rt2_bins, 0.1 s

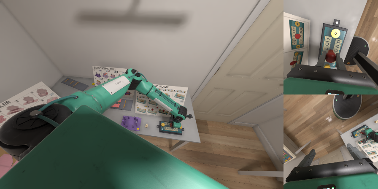R 406 -412 494, 0 0 -100, 0 100 0, 110. L 486 -47 74, 0 0 -100, -92 -39 0, 32. Base. Head 29 52. Camera 122 33 827, 54 30 -78, 48 -88 0

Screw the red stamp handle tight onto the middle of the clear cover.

0 128 128 128 128 128 128 0 128 128 128 128 128 128 252 128 128 128 128 128
